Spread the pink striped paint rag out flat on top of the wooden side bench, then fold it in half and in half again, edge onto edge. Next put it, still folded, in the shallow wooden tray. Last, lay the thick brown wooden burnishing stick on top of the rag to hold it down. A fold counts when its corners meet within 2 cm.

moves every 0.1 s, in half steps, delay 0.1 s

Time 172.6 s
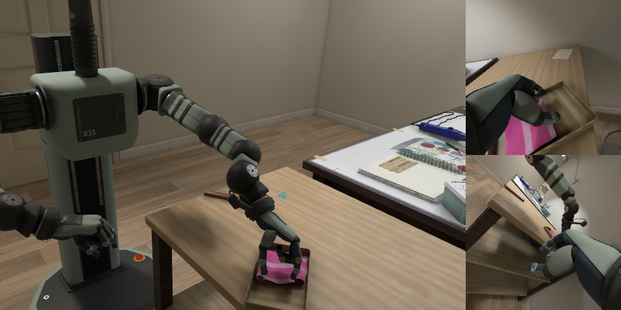C523 R439629415541591511587458524016t513520604i513559605m505537562r492533555e333572415 L529623398491584446403504523028t513489604i513433605m506464563r492466555e491589498

L498510545
L498516529
L500522516
L500524507
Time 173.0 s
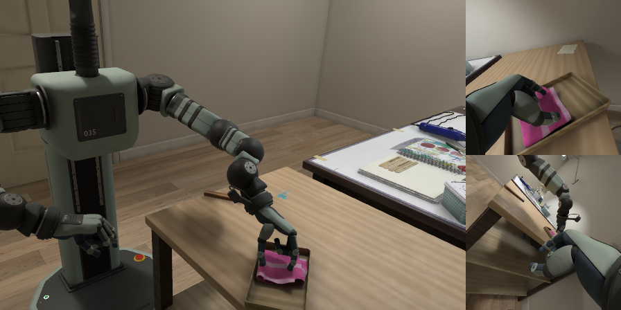C523 R439628415541591511587457524016t513520604i513559605m505537562r492533555e333572415 L529626406490584446403504523028t513489604i513433605m506464563r492466555e499595507

L503522505
L505514504
L510506506
L513502506
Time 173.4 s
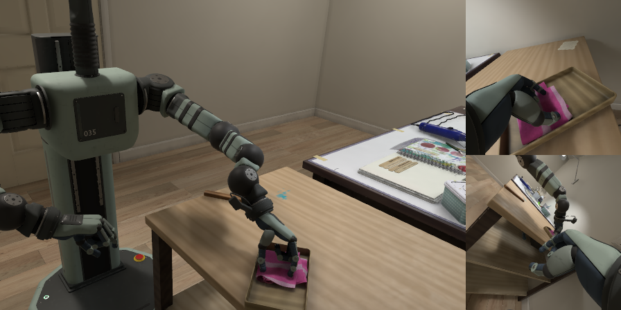C523 R439628415541591511587458524016t513520604i513559605m505537562r492533555e333572415 L530630406490584446403503523028t513489604i513433605m506464563r492466555e499597509

L513498506
L510498506
L513498506
L513494506
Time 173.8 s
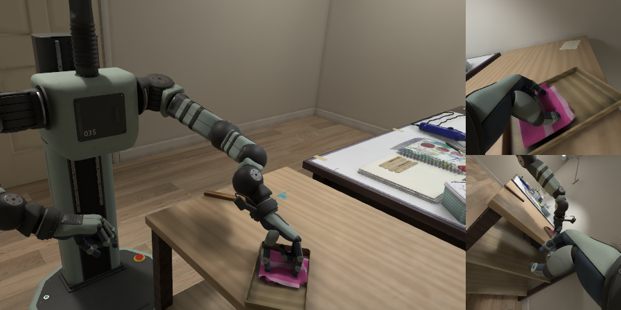C523 R439628415541591511587458524016t513520604i513559605m505537562r492533555e333572415 L532631407490584446403503523028t513489604i513433605m506463563r492466555e499596509

L508484507
L500472504
L495466503502500499500
L490466503505498497500
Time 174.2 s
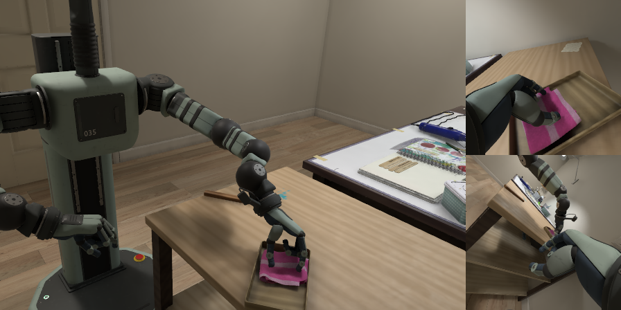C523 R439629415541591511587458524016t513520604i513559605m505537562r492533555e333572415 L534628408490584446403503523028t513489604i513433605m506463563r492466555e500594509

L478472501513492490500
L466480501521486485500e470470457
L460484498525482483500e459468445
L458486499526482480500e446466443
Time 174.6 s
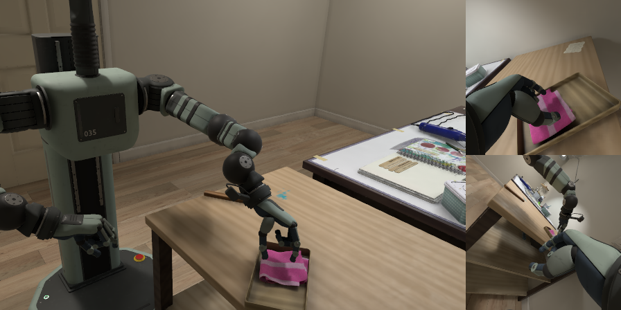C523 R439629415541591511587458524016t513520604i513559605m505537562r492533555e333572415 L529622408500590456402509517028t513489604i513433605m506464563r492466555e497590504

L456486500527482479500e440470440
L457486502528482481500
L459488501527484482500
L463490500523486484500
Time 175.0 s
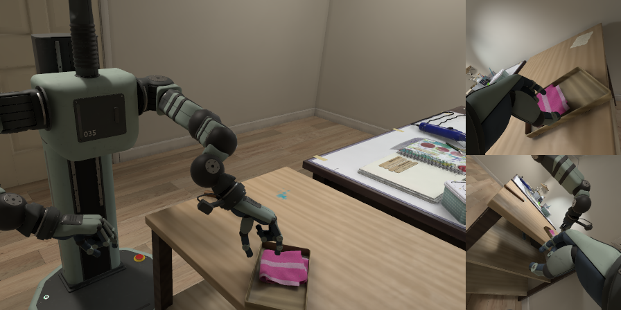C523 R439629415541591511587458524016t513520604i513559605m505537562r492533555e333572415 L521620408518595475402520507028t513489604i513433605m506464563r492466555e485583492

L476494502515490489500
hold
hold
L501500506
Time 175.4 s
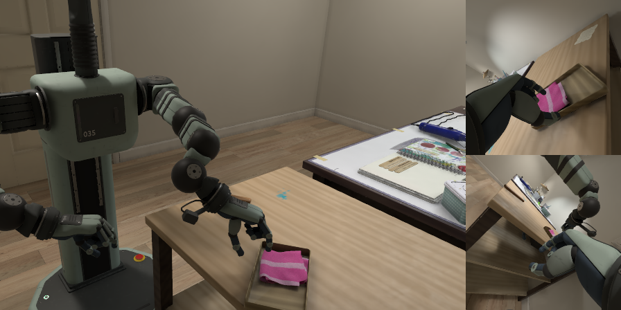C523 R439629415541591511587457524016t513520604i513559605m505537562r492533555e333572415 L517619408525596485404526503028t513489604i513433605m506463563r492466555e476580486

hold
hold
hold
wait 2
L502500503
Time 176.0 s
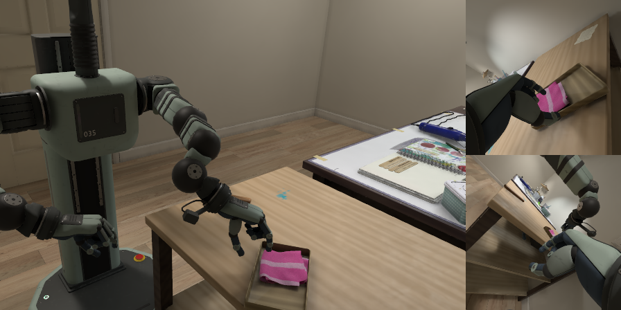C523 R439629415541591511587458524016t513520604i513559605m505537562r492533555e333572415 L517619408525596485403526503028t513489604i513433605m506464563r492466555e476580486

hold
L499498503
hold
hold
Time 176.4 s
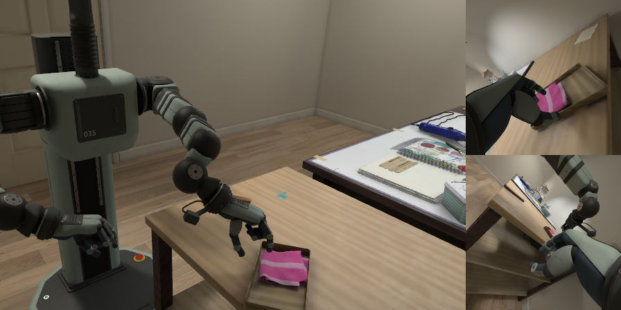C523 R439629415541591511587458524016t513520604i513559605m505537562r492533555e333572415 L517619408525596485403526503028t513489604i513433605m506464563r492466555e476580486

L517498520495510507500
L535498540489520518500
L548498555487522521500
L549496557486524524500
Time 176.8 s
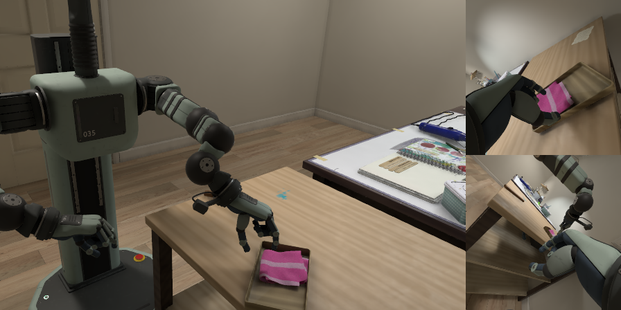C523 R439629415541591511587457524016t513520604i513559605m505537562r492533555e333572415 L521619412516596479402519511028t513489604i513433605m506463563r492466555e484582491

L547496554486526524500
L546496552485526522500
L541496548487524521500e557502574
L535496540489518518500e540492558
